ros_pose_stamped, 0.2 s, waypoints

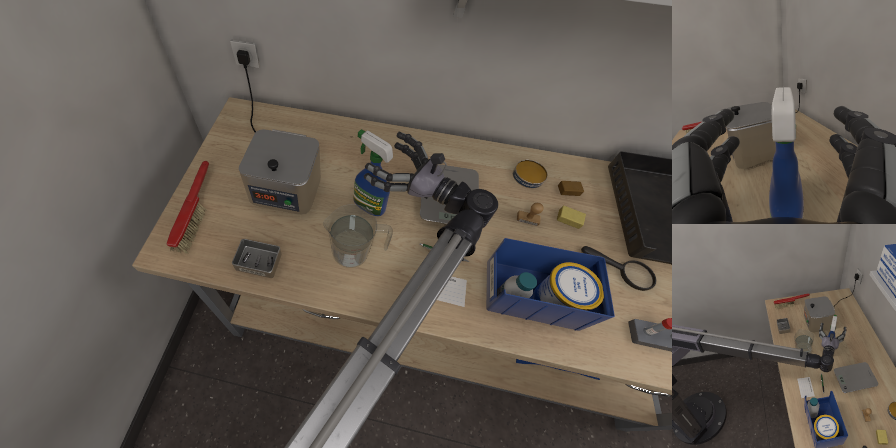R 641 -869 234, 94 33 0, 33 -94 0, 112, tips 18 -64 147, 18 64 146, -18 64 146, -18 -64 146. Camera 200 -444 897, 44 -28 -85, -53 -85 1
pose: {position: {x: 0.6413, y: -0.8690, z: 0.2338}, orientation: {x: -0.697, y: -0.118, z: -0.697, w: 0.119}}
gripper: {position: 0.1119}
thumb: {thumb_x: 0.0184, thumb_y: -0.0639, thumb_z: 0.1466}
index: {index_x: 0.0184, index_y: 0.0640, index_z: 0.1464}
middle: {middle_x: -0.0184, middle_y: 0.0640, middle_z: 0.1464}
ring: {ring_x: -0.0184, ring_y: -0.0640, ring_z: 0.1464}

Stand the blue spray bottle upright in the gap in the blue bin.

pose: {position: {x: 0.6505, y: -0.8663, z: 0.2328}, orientation: {x: -0.698, y: -0.118, z: -0.697, w: 0.119}}
gripper: {position: 0.0912}
thumb: {thumb_x: 0.0184, thumb_y: -0.0509, thumb_z: 0.1466}
index: {index_x: 0.0184, index_y: 0.0520, index_z: 0.1464}
middle: {middle_x: -0.0184, middle_y: 0.0520, middle_z: 0.1464}
ring: {ring_x: -0.0184, ring_y: -0.0520, ring_z: 0.1464}
